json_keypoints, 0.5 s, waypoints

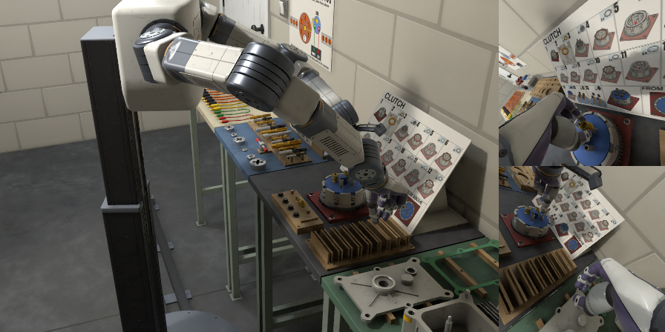R 567 -296 1022, 1 0 -100, 71 70 1, 10, tips 15 34 124, 23 59 125, 6 59 126, -10 40 66, -21 39 59. L 553 8 993, 0 0 -100, -43 -90 0, 5, tips 16 -32 125, 16 -61 125, 6 -44 68, -10 -41 60, -22 -40 54. Base. Camera 291 -1412 1746, -2 89 -46, 100 1 -2
{"right": {"points": [566.1, -296.9, 1141.5, 556.0, -306.9, 1021.5, 577.5, -285.9, 1021.7], "thumb": [15.3, 34.2, 124.4], "index": [23.2, 59.2, 125.0], "middle": [6.0, 59.3, 125.6], "ring": [-10.1, 40.0, 66.0], "little": [-21.4, 39.2, 59.3]}, "left": {"points": [553.6, 7.8, 1112.5, 548.1, -3.7, 992.5, 558.9, 19.3, 992.5], "thumb": [15.7, -31.9, 124.7], "index": [15.9, -60.8, 125.4], "middle": [6.4, -43.9, 67.9], "ring": [-10.4, -41.3, 60.0], "little": [-21.6, -40.2, 54.3]}, "base": [0.0, 0.0, 0.000]}

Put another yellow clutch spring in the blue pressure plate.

{"right": {"points": [566.2, -296.9, 1141.5, 556.1, -307.0, 1021.4, 577.5, -286.0, 1021.6], "thumb": [16.1, 34.7, 124.4], "ring": [-10.1, 40.0, 65.5], "little": [-20.7, 39.3, 58.8]}, "left": {"points": [552.2, 12.0, 1103.9, 547.0, -0.5, 984.3, 555.5, 17.6, 983.7], "thumb": [16.6, -38.0, 123.3], "index": [16.6, -54.9, 124.1], "middle": [6.3, -43.8, 67.7], "ring": [-10.5, -41.5, 60.0], "little": [-21.2, -40.2, 54.2]}}
